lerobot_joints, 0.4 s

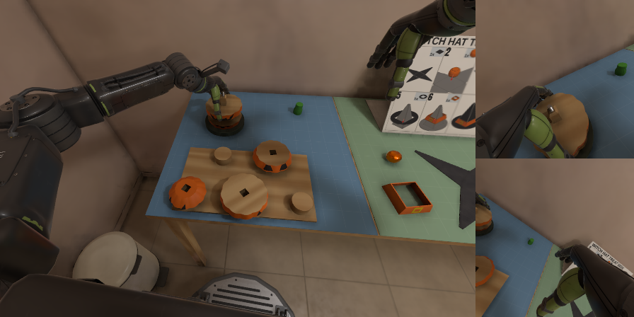R joints 87 43 -48 104 -116 107 -134, 511 -218 296, 0 0 -100, 100 0 0, 96, tips 15 -12 123, 21 106 124, 4 106 125, -13 107 122, -28 104 102. L joints 82 36 -86 76 67 -48 54, 657 145 79, 4 -32 -95, -100 -3 -3, 96, tips 16 23 117, 21 -111 121, 4 -108 125, -12 -105 122, -28 -102 104. Torso joints 329. Base. Camera 97 11 511, 61 9 -79, 15 -99 0
{"right_j1.pos": 86.7, "right_j2.pos": 43.0, "right_j3.pos": -48.2, "right_j4.pos": 103.7, "right_j5.pos": -115.8, "right_j6.pos": 106.6, "right_j7.pos": -133.9, "right_grip.pos": 100, "right_thumb_x.pos": 14.9, "right_thumb_y.pos": -11.9, "right_thumb_z.pos": 123.1, "right_index_x.pos": 21.1, "right_index_y.pos": 105.6, "right_index_z.pos": 124.2, "right_middle_x.pos": 3.9, "right_middle_y.pos": 106.2, "right_middle_z.pos": 125.3, "right_ring_x.pos": -12.6, "right_ring_y.pos": 106.7, "right_ring_z.pos": 121.6, "right_little_x.pos": -28.2, "right_little_y.pos": 104.4, "right_little_z.pos": 102.2, "left_j1.pos": 81.8, "left_j2.pos": 36.3, "left_j3.pos": -86.0, "left_j4.pos": 76.0, "left_j5.pos": 66.7, "left_j6.pos": -47.6, "left_j7.pos": 54.1, "left_grip.pos": 100, "left_thumb_x.pos": 16.1, "left_thumb_y.pos": 22.8, "left_thumb_z.pos": 117.3, "left_index_x.pos": 21.0, "left_index_y.pos": -110.6, "left_index_z.pos": 121.2, "left_middle_x.pos": 4.3, "left_middle_y.pos": -108.1, "left_middle_z.pos": 125.0, "left_ring_x.pos": -12.1, "left_ring_y.pos": -104.5, "left_ring_z.pos": 122.2, "left_little_x.pos": -27.8, "left_little_y.pos": -101.9, "left_little_z.pos": 103.6, "t1.pos": 329.3, "forward.pos": 0.0, "left.pos": 0.0, "turn_left.pos": 0.0}

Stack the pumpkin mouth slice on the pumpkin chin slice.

{"right_j1.pos": 86.7, "right_j2.pos": 43.0, "right_j3.pos": -48.2, "right_j4.pos": 103.6, "right_j5.pos": -115.9, "right_j6.pos": 106.6, "right_j7.pos": -133.9, "right_grip.pos": 100, "right_thumb_x.pos": 14.9, "right_thumb_y.pos": -11.9, "right_thumb_z.pos": 123.1, "right_index_x.pos": 21.1, "right_index_y.pos": 105.6, "right_index_z.pos": 124.2, "right_middle_x.pos": 3.9, "right_middle_y.pos": 106.2, "right_middle_z.pos": 125.3, "right_ring_x.pos": -12.6, "right_ring_y.pos": 106.7, "right_ring_z.pos": 121.6, "right_little_x.pos": -28.2, "right_little_y.pos": 104.3, "right_little_z.pos": 102.2, "left_j1.pos": 79.2, "left_j2.pos": 35.7, "left_j3.pos": -86.3, "left_j4.pos": 74.9, "left_j5.pos": 64.2, "left_j6.pos": -45.2, "left_j7.pos": 55.1, "left_grip.pos": 100, "left_thumb_x.pos": 12.7, "left_thumb_y.pos": 16.5, "left_thumb_z.pos": 119.5, "left_index_x.pos": 19.5, "left_index_y.pos": -103.8, "left_index_z.pos": 123.4, "left_middle_x.pos": 5.5, "left_middle_y.pos": -100.5, "left_middle_z.pos": 126.2, "left_ring_x.pos": -12.5, "left_ring_y.pos": -103.5, "left_ring_z.pos": 122.4, "left_little_x.pos": -28.1, "left_little_y.pos": -103.1, "left_little_z.pos": 102.9, "t1.pos": 329.3, "forward.pos": 0.0, "left.pos": 0.0, "turn_left.pos": 0.0}
